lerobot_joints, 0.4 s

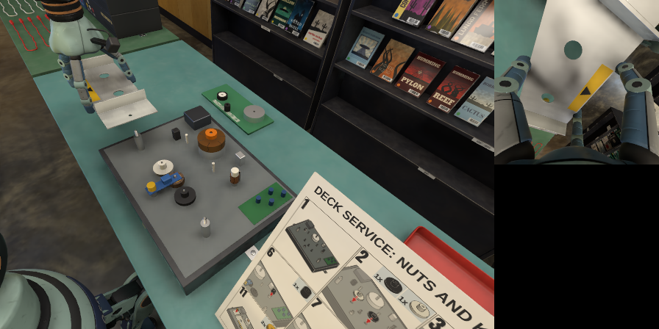R joints -50 7 109 -11 58 -120, 269 314 944, 0 -1 -100, -100 8 0, 126, tips 0 -79 146, 58 35 151, -57 35 149. Torso joints 155. Base. Camera 138 -286 1295, 49 45 -75, 72 -69 6
{"j1.pos": -50.3, "j2.pos": 7.1, "j3.pos": 108.6, "j4.pos": -10.6, "j5.pos": 58.0, "j6.pos": -119.7, "grip.pos": 89, "thumb_x.pos": 0.0, "thumb_y.pos": -78.9, "thumb_z.pos": 146.4, "index_x.pos": 57.8, "index_y.pos": 35.0, "index_z.pos": 150.6, "middle_x.pos": -56.8, "middle_y.pos": 34.5, "middle_z.pos": 149.5, "t1.pos": 155.0, "forward.pos": 0.0, "left.pos": 0.0, "turn_left.pos": 0.0}

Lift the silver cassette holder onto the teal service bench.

{"j1.pos": -54.6, "j2.pos": 14.3, "j3.pos": 98.9, "j4.pos": -10.7, "j5.pos": 60.9, "j6.pos": -115.8, "grip.pos": 78, "thumb_x.pos": 1.0, "thumb_y.pos": -51.5, "thumb_z.pos": 150.6, "index_x.pos": 56.2, "index_y.pos": 20.0, "index_z.pos": 151.5, "middle_x.pos": -52.8, "middle_y.pos": 15.0, "middle_z.pos": 150.3, "t1.pos": 155.0, "forward.pos": 0.0, "left.pos": 0.0, "turn_left.pos": 0.0}
